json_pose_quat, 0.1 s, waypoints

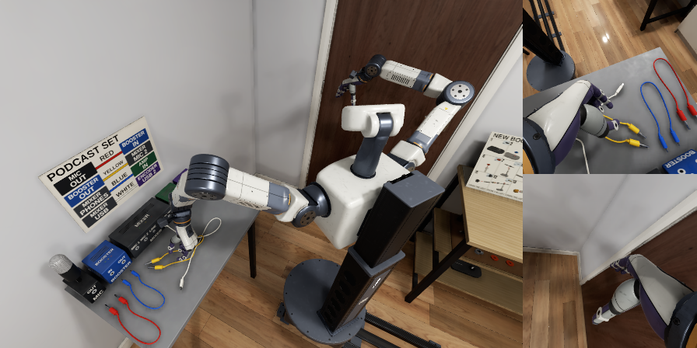R 517 -341 382, 0 0 -100, 100 0 0, 96, tips 15 -12 123, 21 106 124, 4 106 125, -13 107 122, -28 104 102. L 235 641 94, 9 61 -79, 75 48 46, 14, tips 15 -26 124, 15 -67 126, 7 -43 74, -10 -40 66, -21 -39 60. Base. Camera -331 564 939, 66 -33 -68, -45 -89 0
{"right": {"position": [0.517, -0.341, 0.382], "rotation": [0.000, -0.707, -0.708, 0.000], "gripper": 0.096, "thumb": [0.015, -0.012, 0.123], "index": [0.021, 0.106, 0.124], "middle": [0.004, 0.106, 0.125], "ring": [-0.013, 0.107, 0.122], "little": [-0.028, 0.104, 0.102]}, "left": {"position": [0.235, 0.641, 0.094], "rotation": [0.093, -0.407, -0.854, -0.311], "gripper": 0.014, "thumb": [0.015, -0.026, 0.124], "index": [0.015, -0.067, 0.126], "middle": [0.007, -0.043, 0.074], "ring": [-0.010, -0.040, 0.066], "little": [-0.021, -0.039, 0.060]}, "base": [0.000, 0.000, 0.000]}

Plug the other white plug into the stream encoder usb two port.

{"right": {"position": [0.517, -0.341, 0.383]}, "left": {"position": [0.211, 0.642, 0.084], "rotation": [0.181, -0.319, -0.907, -0.205], "middle": [0.006, -0.042, 0.073], "ring": [-0.010, -0.040, 0.065]}}
